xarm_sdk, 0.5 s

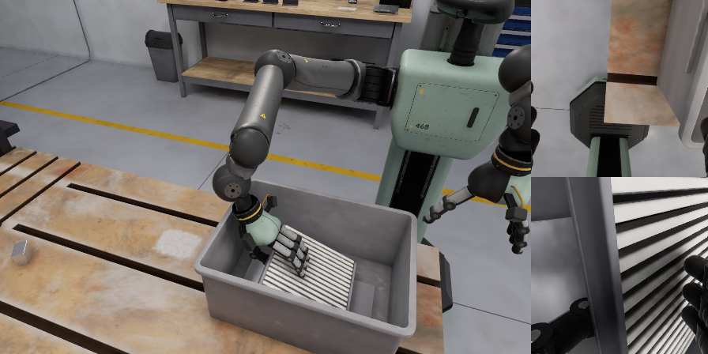R 637 -328 72, -1 44 -90, 0 90 44, 52, tips 0 -11 143, 23 58 148, 0 58 148, -23 59 148. L 557 26 236, -3 -4 -100, 2 -100 4, 126, tips 0 76 145, 23 -74 147, 0 -74 147, -23 -74 147. Camera 1119 -188 706, -75 -27 -61, -34 94 0
right.set_servo_cartesian([637.3, -328.5, 72.4, 154.0, -0.4, -179.9])
right.set_gripper_position(352)
right.move_thumb(0.0, -11.5, 142.7)
right.move_index(23.0, 58.3, 147.8)
right.move_middle(0.0, 58.5, 147.6)
right.move_ring(-23.0, 59.4, 148.1)
left.set_servo_cartesian([557.1, 25.5, 236.3, 177.7, 1.5, 0.9])
left.set_gripper_position(850)
left.move_thumb(0.0, 75.8, 144.9)
left.move_index(23.0, -74.1, 146.5)
left.move_middle(0.0, -74.1, 146.5)
left.move_ring(-23.0, -74.1, 146.5)

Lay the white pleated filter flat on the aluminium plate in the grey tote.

right.set_servo_cartesian([637.6, -335.2, 56.2, 157.5, -0.5, -180.0])
right.set_gripper_position(410)
right.move_thumb(0.0, -8.5, 141.6)
right.move_index(23.0, 71.3, 144.6)
right.move_middle(0.0, 71.5, 144.5)
right.move_ring(-23.0, 72.4, 145.0)
left.set_servo_cartesian([557.0, 25.5, 236.1, 177.7, 1.6, 0.9])
